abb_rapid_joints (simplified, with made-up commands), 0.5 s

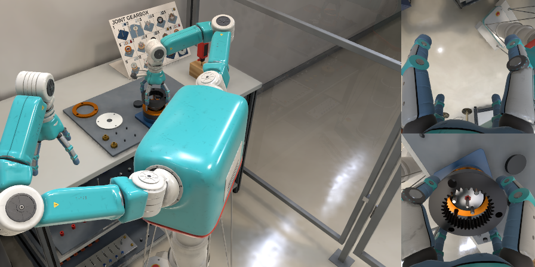R joints 76 103 -73 134 -78 78 -35, 318 -380 986, 2 2 -100, -13 -99 -2, 106, tips 0 -60 123, 59 0 124, 0 59 123, -60 0 123. L joints 97 76 -46 115 -54 115 -16, 321 270 1205, 0 0 -100, 0 -100 0, 126, tips 0 73 123, 73 0 123, 0 -73 123, -73 0 123. Torso joints 431. Base. Camera -266 888 1947, 21 -74 -64, -94 -33 6
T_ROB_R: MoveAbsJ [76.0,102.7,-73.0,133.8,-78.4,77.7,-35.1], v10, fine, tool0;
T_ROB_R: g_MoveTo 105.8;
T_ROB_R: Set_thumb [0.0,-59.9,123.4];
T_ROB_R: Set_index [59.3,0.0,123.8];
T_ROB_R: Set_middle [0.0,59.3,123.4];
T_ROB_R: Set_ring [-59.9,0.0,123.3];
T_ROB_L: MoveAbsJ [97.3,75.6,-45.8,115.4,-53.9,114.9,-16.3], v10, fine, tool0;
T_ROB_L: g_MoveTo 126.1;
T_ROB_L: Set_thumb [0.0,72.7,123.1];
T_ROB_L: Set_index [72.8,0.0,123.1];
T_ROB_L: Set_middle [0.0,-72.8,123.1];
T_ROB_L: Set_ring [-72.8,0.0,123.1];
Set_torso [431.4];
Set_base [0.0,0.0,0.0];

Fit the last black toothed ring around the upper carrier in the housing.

T_ROB_R: MoveAbsJ [75.6,102.7,-73.1,134.7,-79.6,77.5,-36.1], v20, fine, tool0;
T_ROB_R: g_MoveTo 90.9;
T_ROB_R: Set_thumb [0.0,-46.7,124.3];
T_ROB_R: Set_index [39.4,-2.0,124.8];
T_ROB_R: Set_middle [3.0,41.5,124.4];
T_ROB_R: Set_ring [-41.9,-2.0,124.3];
